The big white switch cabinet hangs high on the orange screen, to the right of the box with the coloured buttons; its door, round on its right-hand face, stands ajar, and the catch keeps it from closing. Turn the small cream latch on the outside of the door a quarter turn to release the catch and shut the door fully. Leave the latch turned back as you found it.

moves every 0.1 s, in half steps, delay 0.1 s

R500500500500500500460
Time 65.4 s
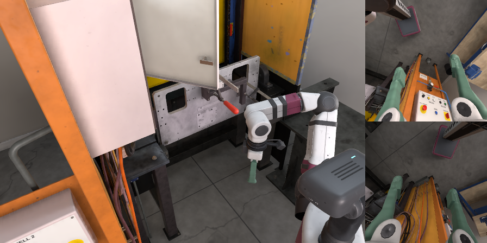C539 R549707424500600500471500404100e607649441 L507681287500600500471500404100e554639251

R481496511496504507460
R455492527488510519460
R438492538482512527500
R435492543481514529500
R440490544483514529460
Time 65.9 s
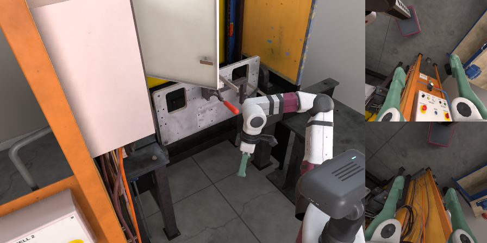C539 R539706430485598490465486407090e606654446 L507681286500600500471500404100e554639251

R442488540482514531460
R444486539482512531460
R447486538482512531462
R449486539481512529500
R449484544479512528500
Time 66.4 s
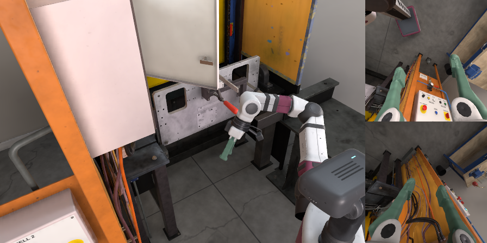C539 R523702443454585475462456419041e605673458 L508681287500600500471500404100e554639251

R454482546477512527500
R459478546475512528500
R466474550476512526500
R471468548474512525500
R475462545473514522500
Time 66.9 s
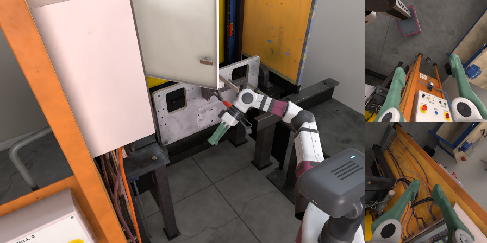C539 R513696455434566464468432435030e603684461 L507681287500600500471500404100e554639251

R477456545474516520500
R479446541471518517500
R482438536471520512500
R486430531471522508500
R491426527472522506500
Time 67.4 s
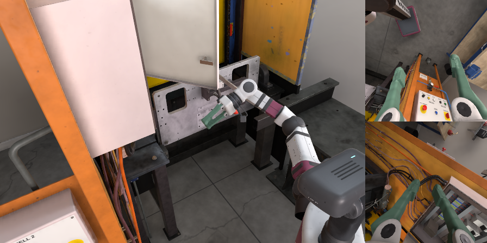C539 R508681467419544462471412461030e596692464 L507681287500600500471500404100e554639251

R496424525471524503500
R502422523471524503500
R507422522471524503500
R510426521472524502500
R514428521472526502500
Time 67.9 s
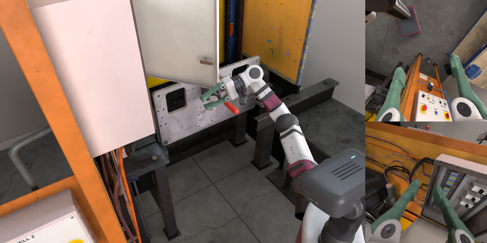C539 R509658474409531472469405497030e587686464 L507681287500600500471500404100e554639251

R518430522471526503500
R523432521473524504500
R528436521473524504500
R530440520471526503500
R533442519473526504500
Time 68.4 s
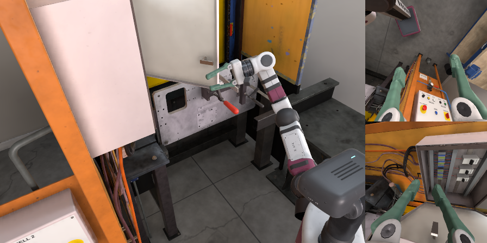C539 R515642479404523486474407527030e587680462 L507681287500600500471500404100e554639251

R537448521474524507500
R537452523472524506500
R537456525472526506500
R536460527473526509500
R537466530475526510500
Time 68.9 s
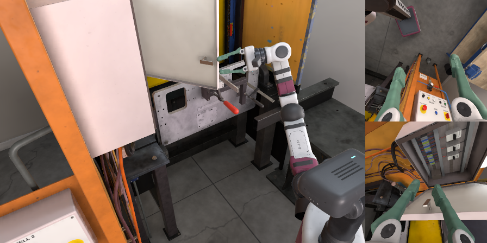C539 R525628486401516504489418556030e590673460 L507681287500600500471500404100e554639251

R535472533475524510500
R530478538473524509500
R528482541472524511500
R524486546474524511500
R520490548476524512500
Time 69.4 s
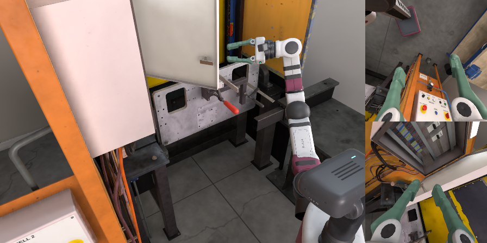C539 R534622496403510524512435575030e594670459 L507681287500600500471500404100e554639251

R519494550474524511500
R521500551474526511500
R520504553474524511500
R518506554475524514500
R510510555475524514500
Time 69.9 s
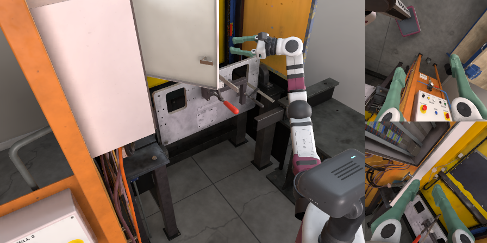C539 R540621510410507543536458583030e595669459 L507681287500600500471500404100e554639251

R508516555473522513500
R497522555472522515500
R485526553474522516500
R472530551474522516500
R460534547474520516500
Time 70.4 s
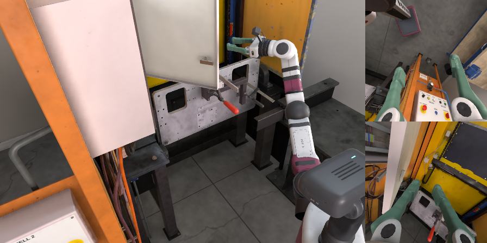C539 R539627526420508559558487581030e594670459 L508681287500600500471500404100e554639251

R468524533482514513500
R485510512
hold
R504498497500502500500
hold
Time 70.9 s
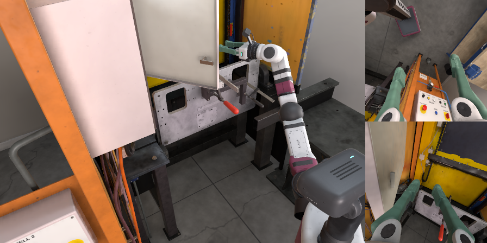C539 R534632531425509565565500576030e590672460 L507681287500600500471500404100e554639251

hold
R498500499
hold
hold
R498500499
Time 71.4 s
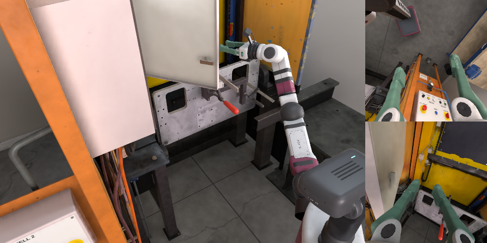C539 R534632531425509565565500576030e590672460 L507681287500600500471500404100e554639251

hold
hold
hold
hold
R485502490500494500500
R471506481498488499500
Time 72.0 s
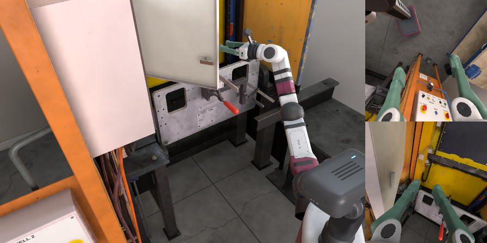C539 R533632531424509565565500576030e589672460 L507681287500600500471500404100e554639251

R465508476499486497500
R465506476499486497500
R471506478498488499500
R476504481500490500500
R483502480500490500500
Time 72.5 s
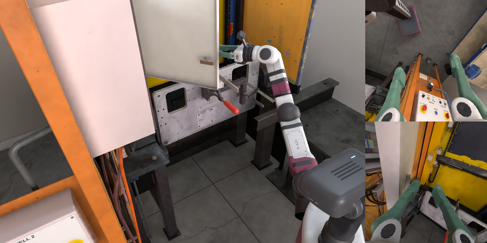C539 R524633525417511555555500583030e586674461 L507681287500600500471500404100e554639251

R488500478498490499500
R483500471499486497500
R477500461501480498500
R469500451500476500500
R460500442500470500500
